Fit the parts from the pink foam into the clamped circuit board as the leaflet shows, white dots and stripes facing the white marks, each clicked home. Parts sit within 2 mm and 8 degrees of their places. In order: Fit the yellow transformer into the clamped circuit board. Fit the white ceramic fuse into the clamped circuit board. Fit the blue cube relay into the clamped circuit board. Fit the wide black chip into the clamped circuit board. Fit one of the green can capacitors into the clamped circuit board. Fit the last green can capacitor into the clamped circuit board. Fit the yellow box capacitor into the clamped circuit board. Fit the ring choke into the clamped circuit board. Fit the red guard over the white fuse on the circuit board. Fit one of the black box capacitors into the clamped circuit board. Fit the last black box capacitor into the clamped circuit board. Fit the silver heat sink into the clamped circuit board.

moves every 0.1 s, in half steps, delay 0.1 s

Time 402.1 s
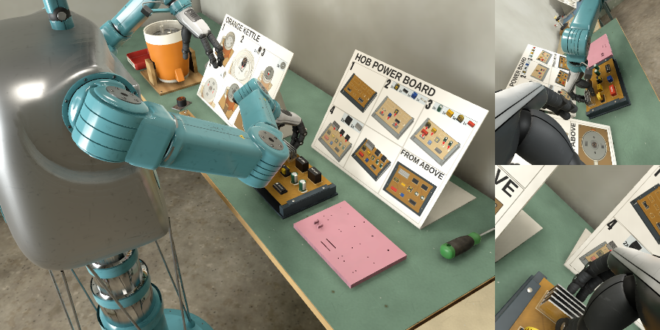C537 R511687517499600501589501546032t515523624i524570626m507570625e493633432 L454636557500600500419500559096t515512623i521394624m504394625e379628570

R500476498500498500500
R503456492500494500500
R509442483500486500500
R518434467500472500500
R525436450500458500500
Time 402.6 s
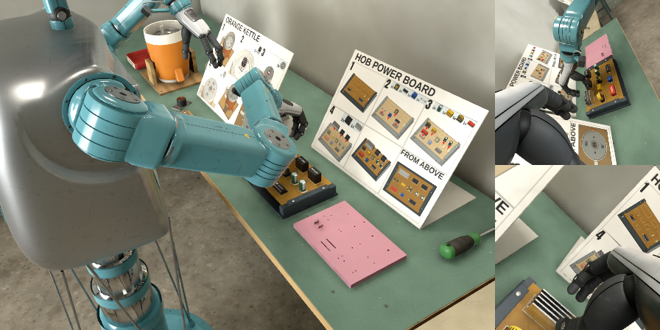C537 R512676515499600501585501553032t515523624i524570626m507570625e497631429 L454636557500600500419500559096t515512623i521394624m504394625e379628570

R534446434498444500500e556462402
R541460421498432500500
R547476413500424500500
R546490409500422502500
R544498407500422502500
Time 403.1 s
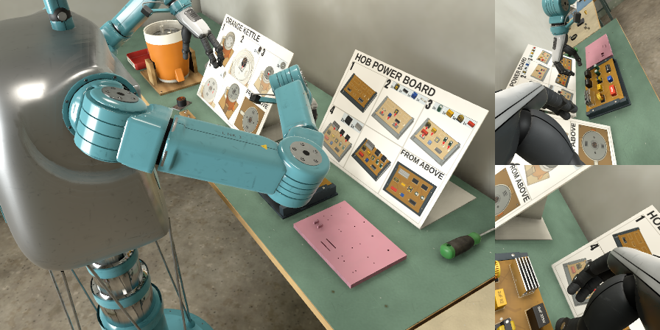C537 R521666495500600500543501590032t515523624i523570626m507570625e509622403 L454636557500600500419500559096t515512623i521394624m504394625e379628570

R546500409500422500500
R548500411500422500500
R547500413500426502500
R539500425502434502500
R530500440502446502500
